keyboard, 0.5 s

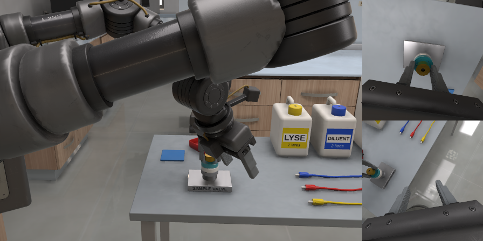R 118 351 675, 41 85 33, 62 0 -78, 60. L 79 449 918, 0 100 0, -99 0 15, 36. Camera 537, 0 35 94, 100 0 0

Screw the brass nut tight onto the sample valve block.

L> a1 q56
